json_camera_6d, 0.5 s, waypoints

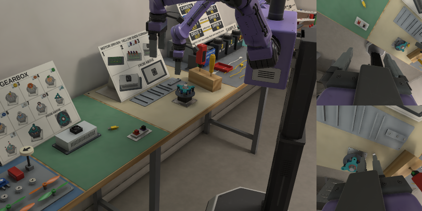R 103 -179 1927, -2 88 48, 15 -47 87, 22. L -3 -225 1500, -2 88 48, 32 -45 83, 94. Base. Camera 895, 2 -88 -48
{"right": {"position": [0.103, -0.179, 1.927], "rotation": [-0.988, -0.093, 0.123, 0.152, -0.468, 0.871], "gripper": 0.022}, "left": {"position": [-0.003, -0.225, 1.500], "rotation": [-0.947, -0.170, 0.272, 0.320, -0.448, 0.835], "gripper": 0.094}, "base": [0.000, 0.000, 0.000]}

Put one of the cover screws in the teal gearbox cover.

{"right": {"position": [0.070, -0.177, 2.039], "rotation": [-0.988, -0.095, 0.123, 0.154, -0.472, 0.868], "gripper": 0.022}, "left": {"position": [-0.003, -0.225, 1.500], "rotation": [-0.947, -0.170, 0.272, 0.320, -0.448, 0.835], "gripper": 0.094}, "base": [0.000, 0.000, 0.000]}
